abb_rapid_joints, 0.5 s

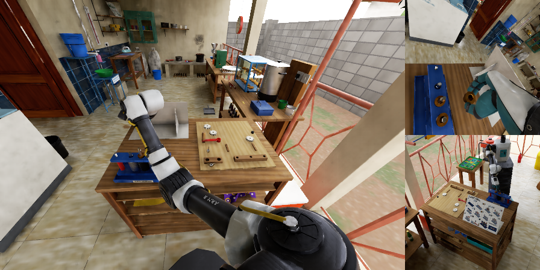R joints 56 -4 82 2 -98 -6, 651 -187 1029, 0 0 -100, 99 15 1, 24, tips 15 26 124, 24 65 125, 6 66 125, -10 43 56, -22 42 51. Torso joints 319. Base. Head -40 36. Camera 87 -59 1432, 59 -52 -62, -64 -76 4
MoveAbsJ [56.4,-3.8,82.0,1.8,-98.0,-5.8], vmax, fine, tool0;
g_MoveTo 24.4;
Set_thumb [15.1,26.0,124.0];
Set_index [24.1,65.1,125.4];
Set_middle [6.5,65.7,125.5];
Set_ring [-10.0,43.0,55.9];
Set_little [-21.9,41.9,51.1];
Set_torso [319.5];
Set_base [0.0,0.0,0.0];
Set_head [-40.1,35.5];

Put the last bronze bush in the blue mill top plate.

MoveAbsJ [54.7,-12.1,78.2,1.4,-93.6,-13.8], vmax, fine, tool0;
g_MoveTo 9.6;
Set_thumb [16.8,40.0,120.4];
Set_index [23.0,58.5,123.7];
Set_middle [6.2,59.3,123.0];
Set_ring [-10.1,43.2,55.6];
Set_little [-21.4,41.5,51.1];
Set_base [0.1,-0.2,0.0];
